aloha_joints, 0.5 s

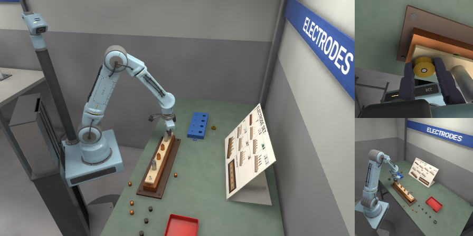R joints 7 23 -3 122 -8 41 -16, 464 -68 950, 0 0 -100, -11 -99 0, 28. Torso joints 514. Base. Camera 129 -1042 1734, 31 77 -56, 92 -38 -1
[0.123, 0.395, -0.057, 2.133, -0.138, 0.714, -0.286, 0.39, 0.514, 0.000, 0.000, 0.000]

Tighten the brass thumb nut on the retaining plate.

[-0.108, 0.440, -0.372, 2.091, 0.068, 0.758, 0.647, 0.00, 0.514, 0.000, 0.000, 0.000]
